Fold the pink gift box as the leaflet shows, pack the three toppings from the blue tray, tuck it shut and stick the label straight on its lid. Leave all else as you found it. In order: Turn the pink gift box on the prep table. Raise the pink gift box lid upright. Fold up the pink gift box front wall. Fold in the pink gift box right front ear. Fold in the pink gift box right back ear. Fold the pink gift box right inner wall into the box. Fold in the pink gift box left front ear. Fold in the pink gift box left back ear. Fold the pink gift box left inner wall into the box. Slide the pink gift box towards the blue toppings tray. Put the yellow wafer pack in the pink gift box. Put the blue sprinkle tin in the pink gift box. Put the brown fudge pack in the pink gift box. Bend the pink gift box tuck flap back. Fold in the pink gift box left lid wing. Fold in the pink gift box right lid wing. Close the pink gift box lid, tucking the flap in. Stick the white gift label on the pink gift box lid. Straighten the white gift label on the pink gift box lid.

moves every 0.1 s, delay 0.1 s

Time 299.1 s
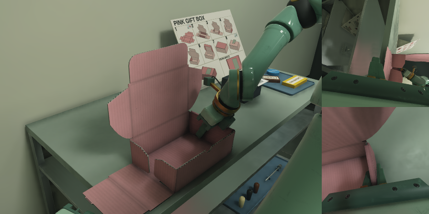C527 R531613430466587535572500570009e597527451 L463621361520540589534412532000e518578289

hold
L505501504e505503505
L509502509
L510500509
L509496507
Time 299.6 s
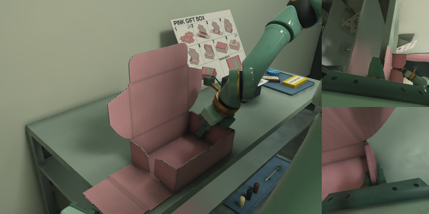C527 R531613430466587535572500570009e597527451 L466621364520541589534412533000e520580290

L506486504
L502476502500500500514
L501471502500500500506
L503473503
L504474505501500500496
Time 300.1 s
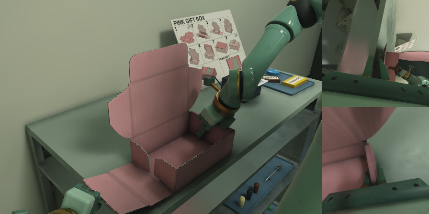C527 R531613430466587535572500570009e597527451 L468610365520541589534412533014e522579285

L506474506501500500504
L508475507
L510477509500500500514e502500498
L511479510
L513480512500501501512
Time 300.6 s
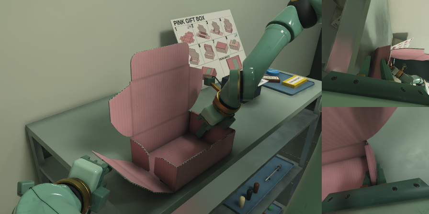C527 R531613430465587534572501570009e597527451 L472598369519542589534412534027e523579282

L514483513499501501500
L516486514499500501511
L517490516e507505506
L518494518500500501508
L517496518499500501500
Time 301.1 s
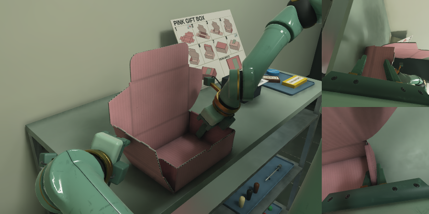C527 R531613430466587535571500570009e597527451 L481591377519543588536413535058e525580283

L516497516499501501504
L513499513
L509500509
L505499504
L502499501500500500500
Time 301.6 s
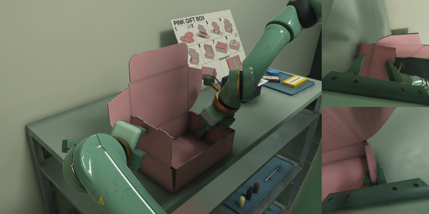C527 R531613430466587535572500570009e597527451 L487590384519544588537414536062e527582287

L501500500
hold
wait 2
L503500503499500501504e503502504
L506500506498500502506
L510500509498500503500
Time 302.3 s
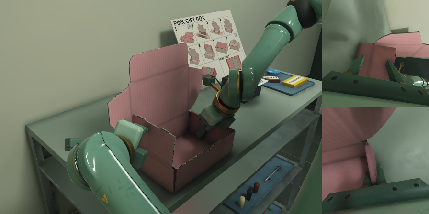C527 R531613430466587535572500570009e597527451 L489590385518546587538415537068e529582288

L512502511497500503500
L514506512495500504500
L513508511494500506507
L510510508493500508500e507503509
L507512506492501508503
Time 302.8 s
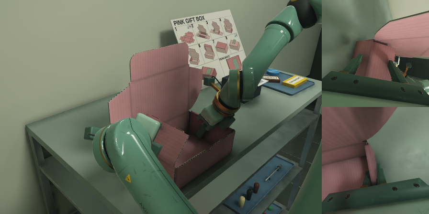C527 R531613430466587535572500570009e597527451 L494593391514554583545422543074e531584291

L505513504492501508500
L504513503491500509500
L502512502491500509500
L501511501492500508496
L501510501492500508500
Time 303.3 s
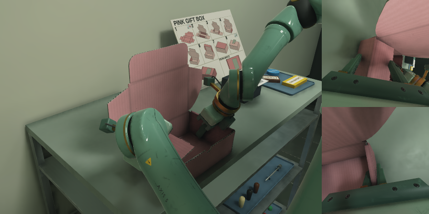C527 R531613430466587535572500570009e597527451 L496599393504567574556437554077e532584294

L501510501491500509493
L500509500491500509500e503501508
L500508500492500508493
L499507500492500508494
L499507500492500508493
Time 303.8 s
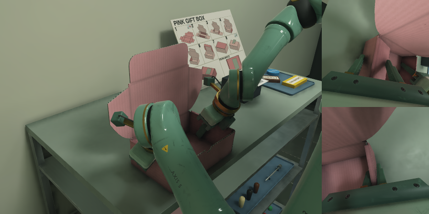C527 R531613430466587535572500570009e597527451 L496605393491578562565458563061e534585299

L499507499492500508493
L499507499492500508491
L499507499491500508493
L499506499491501508490
L498506498492500508490
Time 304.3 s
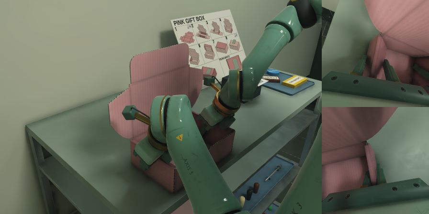C527 R531613430466587535572500570009e597527451 L496608392480584550570477568044e534585301

L499506499493500508492
L498507498492500507500
L499507498493500506494
L498505498495500505496
L498504499496501504497
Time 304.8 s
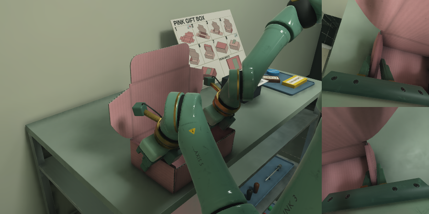C527 R531613431466587535572500570009e597527451 L495610391467586538572496570027e535585305

L498503499
hold
L498503499499500500496
L498503499499500500509
L498503499499500500490
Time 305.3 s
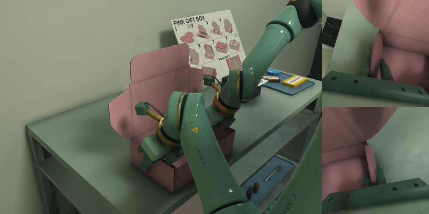C527 R531613430466587535572500570009e597527451 L494610391465586537572499569027e535585305

L498502499499499500509
hold
L499502500
R500500500500500500500 L500500500500500500500
hold
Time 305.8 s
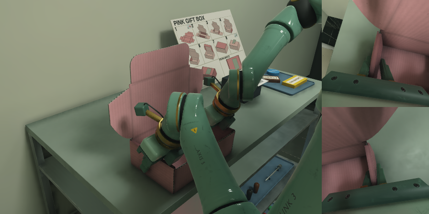C527 R531613430466587535572500570009e597527451 L494611391465587536572500570027e535585305

hold
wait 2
L499500498500500501495
L498500496
L496500495500500501495
L495500495499500501504
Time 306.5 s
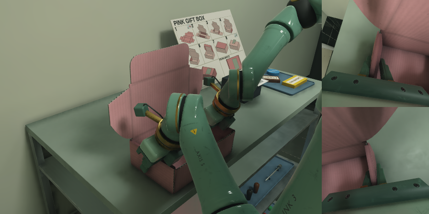C527 R531613430466587535572500570009e597527451 L494611390466586537572499569024e535585304

hold
L496500496499499502504
hold
L497500497498500502504
L497500497
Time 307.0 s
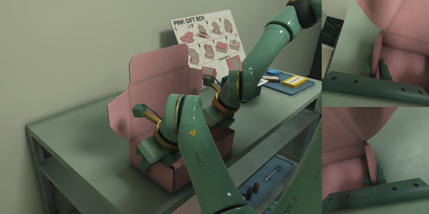C527 R531613430466587535572500570009e596527450 L493611390466586538572498569021e534585304

L497501497498500501504
L498501497
L498501497498500502504
hold
hold
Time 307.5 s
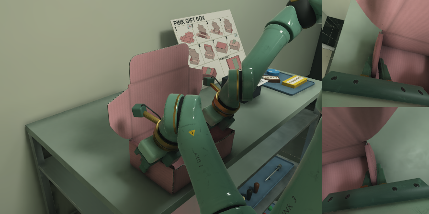C527 R531613430466587535572500570009e596527451 L493611390466586537572499569018e534585304

hold
L498501498499499501504
L498500498499499501490
L498499498
L499498498498500502494
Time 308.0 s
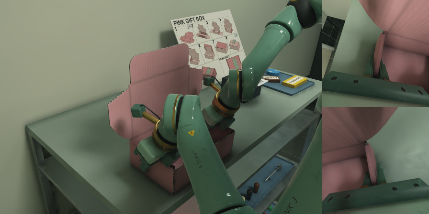C527 R531613430466587535572500570009e596527451 L493610389466586538572498570011e534585303

L498498498499500501495
L498498498499500501495
L498499498499500501495
hold
hold
hold
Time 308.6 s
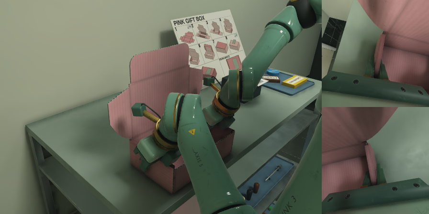C527 R531613430466587535572500570009e597527451 L492610389465586536572500569009e534585304

hold
L500501499500500500506
L500502500
L500503500
L500505500
L500507500
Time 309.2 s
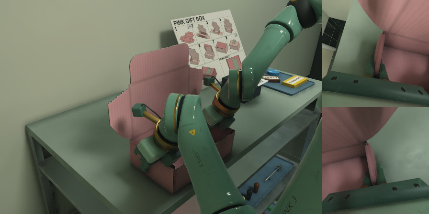C527 R531613430466587535572500570009e596527451 L493611389465586536572500569009e534585304

L500508499
L500510499500500500506
L500511499
L500511499
L499509499
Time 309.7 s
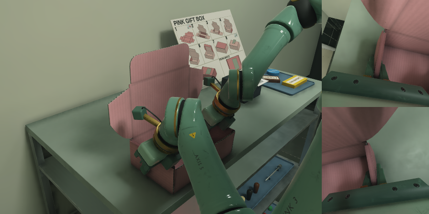C527 R531613430466587535572500569009e597527451 L493612389465586537572500569009e534585303

L499509499
L499510499
L499511499
L499511499
hold
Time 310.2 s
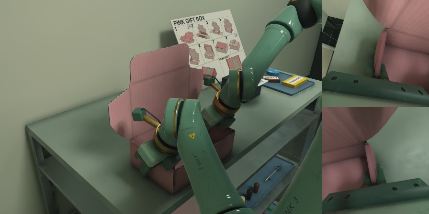C527 R531613430466587535572500569009e596527451 L493613389465586536572500569010e534585303

hold
hold
L499506500500500501490
L499502500
R500499501 L499500500
